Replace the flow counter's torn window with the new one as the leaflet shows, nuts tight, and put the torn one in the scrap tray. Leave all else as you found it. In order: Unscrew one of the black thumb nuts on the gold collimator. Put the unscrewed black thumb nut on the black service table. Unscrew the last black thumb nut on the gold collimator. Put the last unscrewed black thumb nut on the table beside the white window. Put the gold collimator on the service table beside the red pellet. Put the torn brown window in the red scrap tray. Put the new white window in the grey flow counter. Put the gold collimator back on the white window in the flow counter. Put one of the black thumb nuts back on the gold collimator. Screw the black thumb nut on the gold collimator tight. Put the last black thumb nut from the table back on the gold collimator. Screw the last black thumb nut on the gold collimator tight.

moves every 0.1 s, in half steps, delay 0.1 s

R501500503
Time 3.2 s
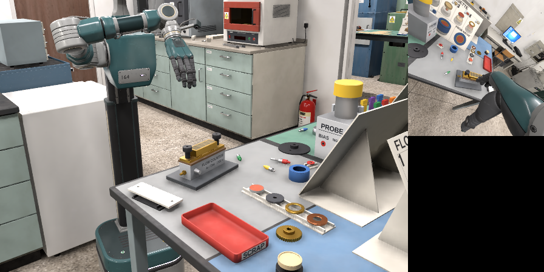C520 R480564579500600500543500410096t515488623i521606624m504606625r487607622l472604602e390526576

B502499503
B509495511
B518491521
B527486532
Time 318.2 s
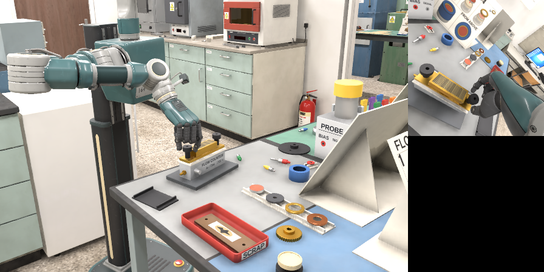C520 R483598516500600500576500435014t502525626i527565626m507545569r490541563l479540556e390539495

Rt502509500i500491499
Rt507510500i494490498
Rt509510500i494490498
Rt509506500i495494498
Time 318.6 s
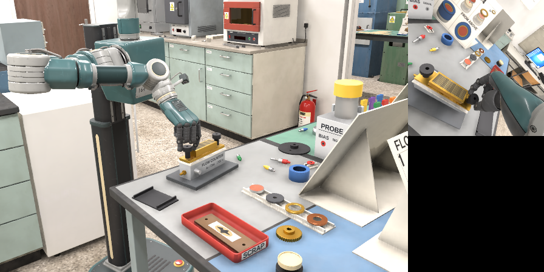C520 R483598516500600500576500435003t500533625i529557626m507545569r490541563l479540556e390539495

hold
Rt510505499i495494497
Rt511505498i494494497
Rt512506498i493494497
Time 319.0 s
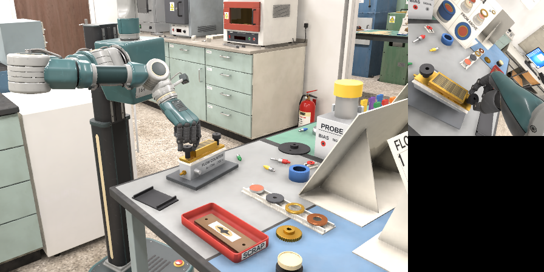C520 R483598516500600500576500435005t502531625i527559626m507545569r490541563l479540556e390539495

Rt512507498i493494497
Rt511509498i494493497
Rt510510497i495492497
Rt508510498
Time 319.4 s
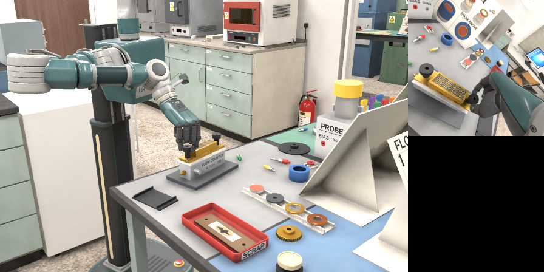C520 R483598516500600500576500435012t511527625i518563626m507545569r490541563l479540556e390539495

Rt503498500i498502500
Rt501495500i500505500
Rt499496499i502505500
Rt493499500i507502500
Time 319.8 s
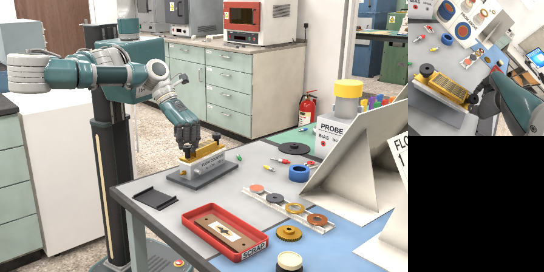C520 R483598516500600500576500435016t514524625i515566626m507545569r490541563l479540556e390539495

Rt487503500i512497500
Rt485507500i514493500
Rt490508500i510492500
Rt498509500i502492500
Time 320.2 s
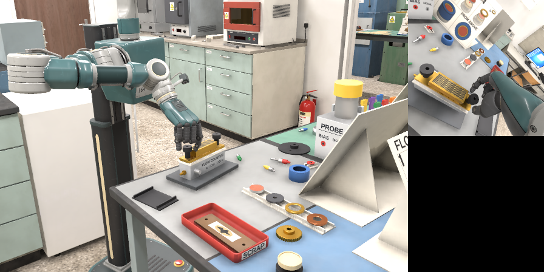C520 R483598516500600500576500435014t502525625i527565626m507545569r490541563l479540556e390539495

Rt506511499i496490498
Rt508511499i493489497
Rt509506500i495493498
Rt509505500i495494498
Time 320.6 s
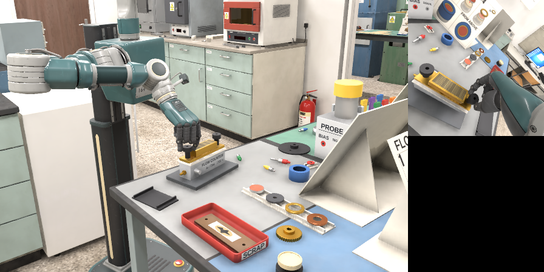C520 R483598516500600500576500435002t500533625i529557626m507545569r490541563l479540556e390539495

Rt509505499i495494497
Rt510505499i494494497
Rt511506498i494494497
Rt512507498i494494497
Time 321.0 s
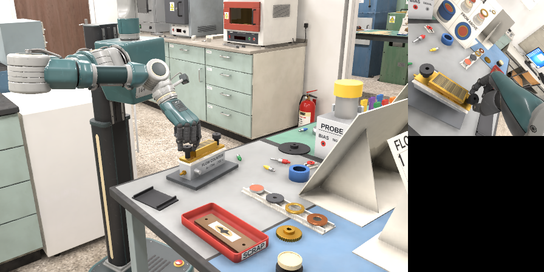C520 R483598516500600500576500435007t503530625i525560626m507545569r490541563l479540556e390539495

Rt512508498i494493497
Rt511509498i495492497
Rt509510498i496491498
Rt503499500i497501500
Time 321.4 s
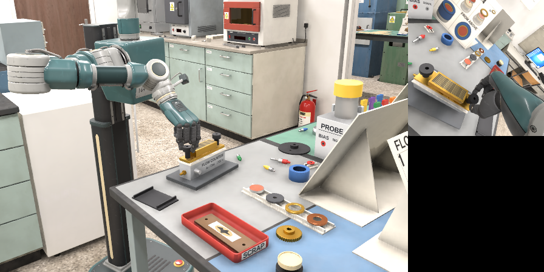C520 R483598516500600500576500435012t512527625i517563626m507545569r490541563l479540556e390539495

Rt502496500i499504500
Rt500496500i500505500
Rt496498500i505503500
Rt489501500i510499500
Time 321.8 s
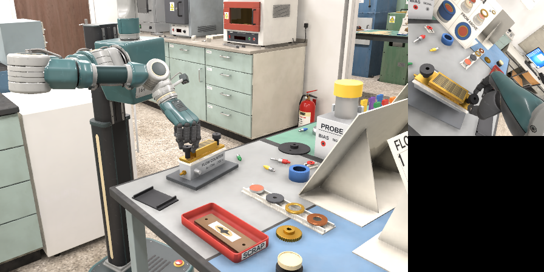C520 R483598516500600500576500435018t514523625i515567626m507545569r490541563l479540556e390539495

Rt485506500i514494500
R499500503t486508500i512493500
Rt494509499i505492499
Rt503510499i498491498
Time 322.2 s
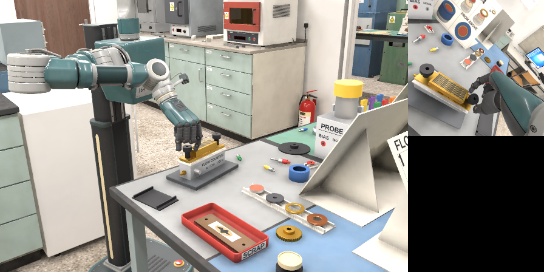C520 R483598516500600500576500435010t498528625i531562626m507545569r490541563l479540556e390539495

Rt509511499i494489497
Rt510506500i495492498
Ri495494498
Rt509505500
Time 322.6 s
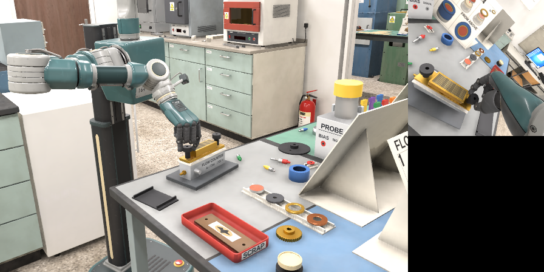C520 R483598516500600500576500435003t500533625i529557626m507545569r490541563l479540556e390539495

Rt510505499i494494497
Rt511505499i494494498
Rt512506498i493494497
Rt512507498i494493497
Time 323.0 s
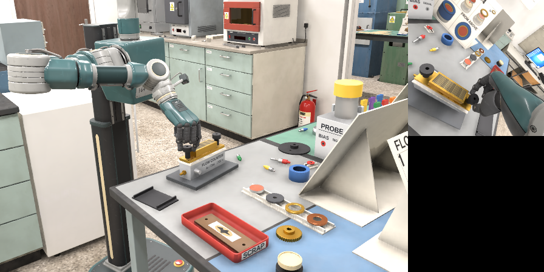C520 R483598516500600500576500435008t504530625i524561626m507545569r490541563l479540556e390539495

Rt512508498i495492497
Ri496491498
Rt505500500i497501500
Rt502497500i498503500
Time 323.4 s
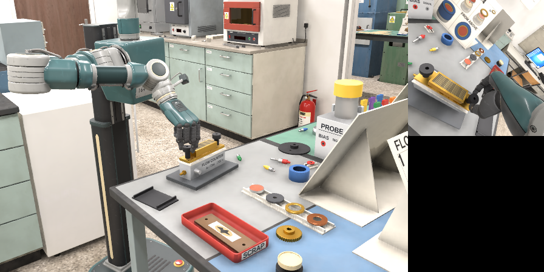C520 R483598516500600500576500435012t513527625i516563626m507545569r490541563l479540556e390539495

Rt501496500i500505500
Rt498497500i502503500
Rt492499500i508501500
Rt486504500i513496500
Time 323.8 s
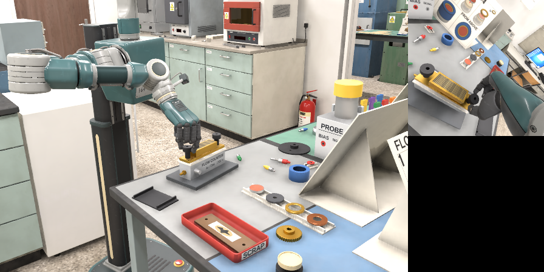C520 R483598516500600500576500435018t513523625i517568626m507545569r490541563l479540556e390539495

Rt486508500i514493500
Rt492509499i509492499
Rt500509500i501491499
Rt507510500i495490498
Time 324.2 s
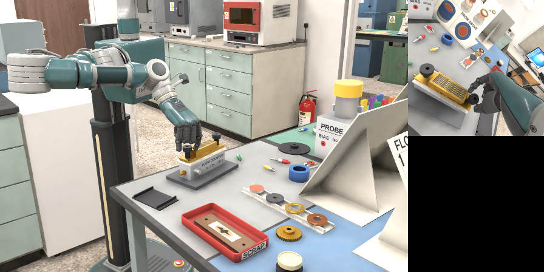C520 R483598516500600500576500435007t498531625i532560626m507545569r490541563l479540556e390539495

Rt508510499i493490497
Rt509506500i495494498
Ri495494498
Rt510505499i495494497
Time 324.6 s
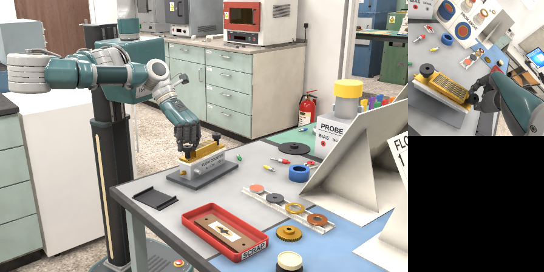C520 R483598516500600500576500435003t501533625i528557626m507545569r490541563l479540556e390539495

Rt511505499i494495497
Rt512506498i494494497
Rt512507498i494494497
Rt511508498i494493498
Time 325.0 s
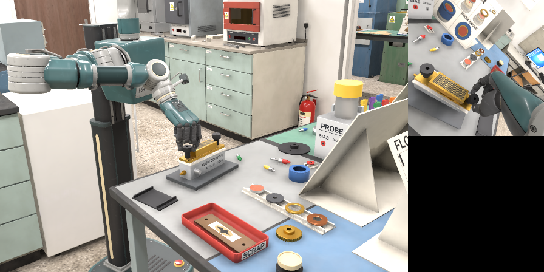C520 R483598516500600500576500435009t506529625i523561626m507545569r490541563l479540556e390539495

Rt511509498i495492498
hold
Rt503499500i497502500
Rt502496500i499505500
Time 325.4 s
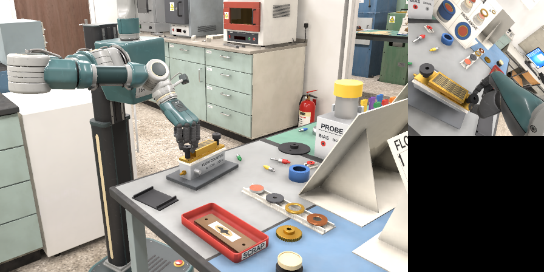C520 R483598516500600500576500435012t513527625i516564626m507545569r490541563l479540556e390539495

Rt500496499i500505499
Rt495498499i506502499
Rt488502500i511498500
Rt485506500i514494500
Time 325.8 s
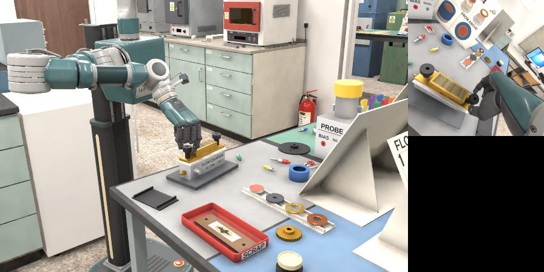C520 R483598516500600500576500435018t511523624i519568625m507545569r490541563l479540556e390539495

Rt489508500i511492500
Rt496509500i504492500
Rt504510500i497491499
Rt508511499i493489497
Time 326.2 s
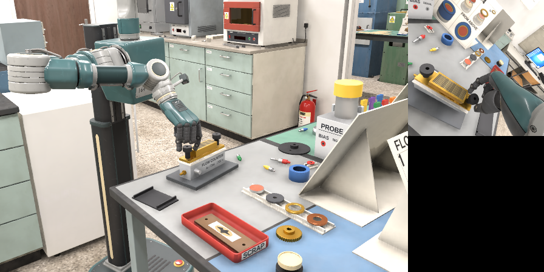C520 R483598516500600500576500435005t498531625i531559626m507545569r490541563l479540556e390539495

Rt509507500i495493498
Rt509505500i496494498
Rt509505500i495494498
Rt510505499i494494497
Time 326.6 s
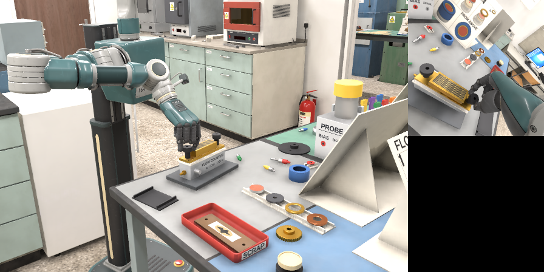C520 R483598516500600500576500435003t501533625i528558626m507545569r490541563l479540556e390539495

Rt511505498i493495497
Rt512506498
Rt513507498i494494497
Rt513508498i495493497
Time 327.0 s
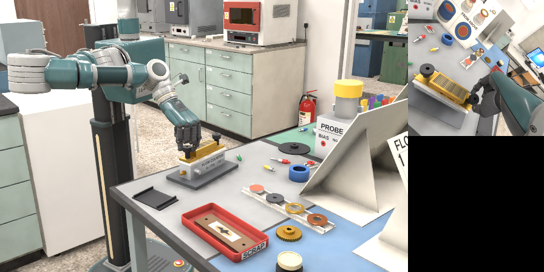C520 R483598516500600500576500435009t505529624i522561626m507545569r490541563l479540556e390539495

Ri496492498
R499498503t508509498i498492498
Rt506503499i499497499
Rt505497500i498504500
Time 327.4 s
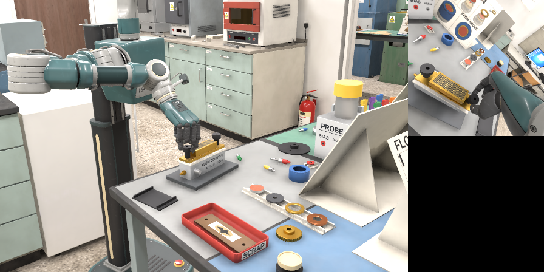C520 R483598516500600500576500435011t509527624i517563626m507545569r490541563l479540556e390539495

Rt505495500i499506500
hold
hold
hold
